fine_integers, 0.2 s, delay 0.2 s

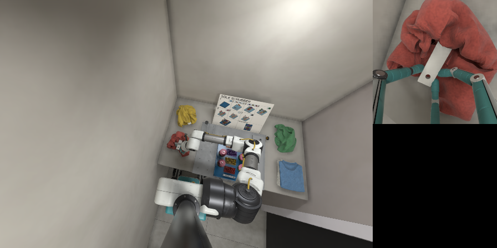R 343 116 807, 13 38 -92, -17 -90 -40, 22, tips 0 -30 202, 9 6 201, -10 7 200. Base. Camera 34 4 2031, 40 7 -92, 16 -99 0
34294,11553,80726,-27223,2711,-1291,2249,0,-2979,20186,948,621,20061,-978,660,20023,0,0,0

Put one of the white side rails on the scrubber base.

32880,11755,83566,-27944,2979,-206,732,0,-1726,19929,1200,126,20061,-1122,-196,19922,7,-14,1
